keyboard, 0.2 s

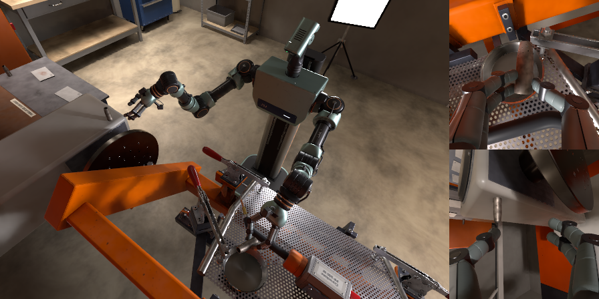R -376 760 823, -81 58 -14, 15 -2 -99, 68, tips 0 -43 145, 12 42 146, -12 42 147. L 145 782 259, -53 63 -56, -60 18 78, 18, tips 0 18 145, 12 -16 146, -12 -17 147. Camera 1938, 5 78 63, 100 -7 0

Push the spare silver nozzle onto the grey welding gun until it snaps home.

R> a21 f10 w21 e5 j2 L> a3 f8 s18 i2 q4 x15
